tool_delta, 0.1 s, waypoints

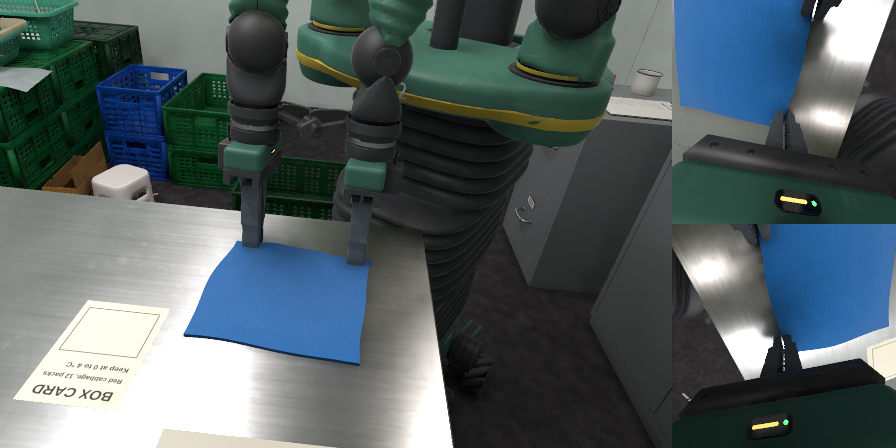R -90 391 562, -2 99 -13, -15 -13 -98, 5. L 59 392 537, -2 99 -12, 15 13 98, 6. Camera 407, 4 54 84, 100 -8 0

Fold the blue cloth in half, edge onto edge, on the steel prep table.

R500503505500501500499 L499499505500499500499
